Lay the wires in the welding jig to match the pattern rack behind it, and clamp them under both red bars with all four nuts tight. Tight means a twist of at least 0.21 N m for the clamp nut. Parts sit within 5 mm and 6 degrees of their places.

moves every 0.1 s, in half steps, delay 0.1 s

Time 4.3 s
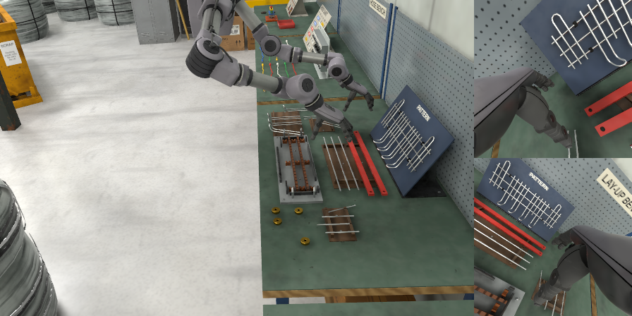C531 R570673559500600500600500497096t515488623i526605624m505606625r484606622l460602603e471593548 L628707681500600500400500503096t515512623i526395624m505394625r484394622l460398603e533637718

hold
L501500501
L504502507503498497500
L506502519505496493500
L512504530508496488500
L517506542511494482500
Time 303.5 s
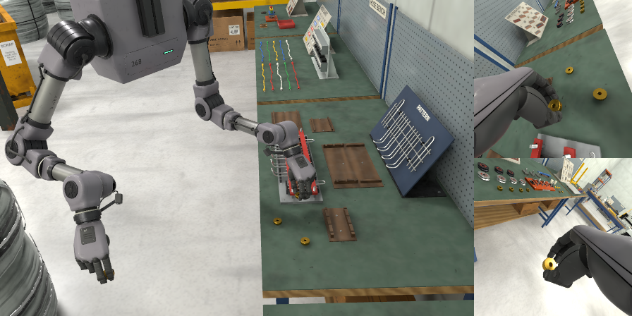C531 R405689432500600499529500404023t515527624i522565625m505564626r488543556l472540551e336639509 L541715536500600500453500588022t515471624i522434625m505434626r488457556l472460551e465656603

B502506511
B504512523
B506518535
B508524546
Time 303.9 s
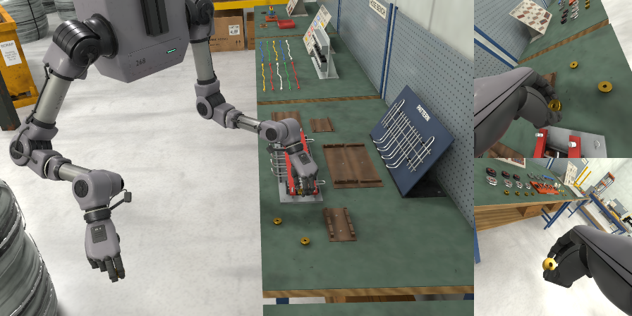C531 R418689434500600499535500406023t515527624i522565625m505564626r488543556l472540551e344639507 L547716546500600500448500585022t515471624i522434625m505434626r488457556l472460551e467656608

B509529555
B510533563
B511536570
B512539575
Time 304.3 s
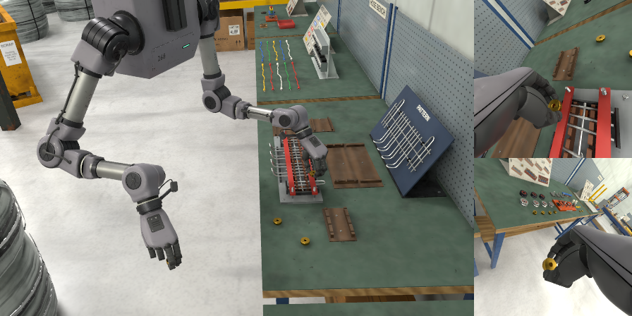C531 R456689444500600499551500414023t515527624i522565625m505564626r488543556l472540551e370639502 L562715578500600500433500574022t515471624i522434625m505434626r488457556l472460551e472656625

B513540577
B512541578
B512541578
Lt503486496 B512539576
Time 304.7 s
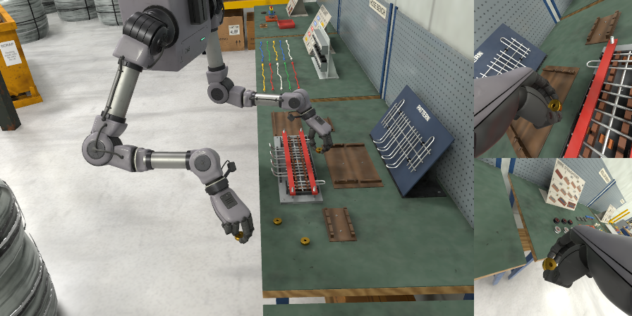C531 R501689467500600499570500428023t515527624i522565625m505564626r488543556l472540551e404639504 L573715622500600500418500557022t515471624i522434625m505434626r488457556l472460551e475656646

B511535568
B510532562
B509528554
B508523545
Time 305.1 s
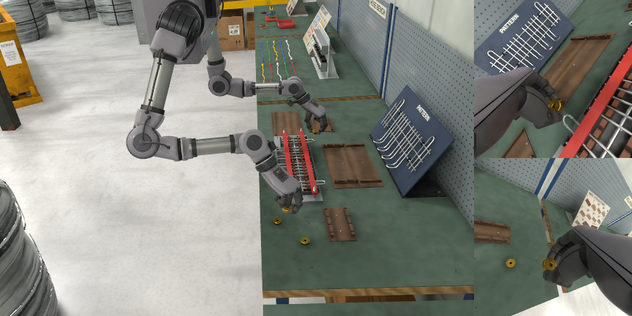C531 R532689493500600499582500443023t515527624i522565625m505564626r488543556l472540551e429639510 L574715658500600500408500540022t516471624i522434625m505434625r488457556l472460551e473656664

B506518534
B503511521
B501505509
hold
